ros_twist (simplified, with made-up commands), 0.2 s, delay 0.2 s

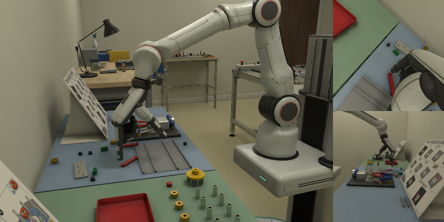R 588 -11 891, -34 0 -94, 94 0 -34, 99, tips 21 -16 175, 22 148 176, 8 62 106, -14 57 94, -30 56 84. Base. Camera 765 870 1264, -28 -92 -28, -96 29 -2

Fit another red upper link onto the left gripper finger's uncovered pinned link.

twist: {linear: {x: 0.052, y: -0.031, z: -0.022}, angular: {x: 0.04, y: -0.41, z: -1.05}}
gripper: {position: 0.072}
thumb: {thumb_x: 0.001, thumb_y: 0.024, thumb_z: -0.001}
index: {index_x: 0.001, index_y: -0.024, index_z: -0.001}
middle: {middle_x: 0.000, middle_y: 0.000, middle_z: 0.000}
ring: {ring_x: 0.000, ring_y: 0.000, ring_z: 0.000}
little: {little_x: 0.000, little_y: 0.000, little_z: 0.000}
cmd_vel: {linear: {x: 0.000, y: 0.000}, angular: {z: 0.00}}
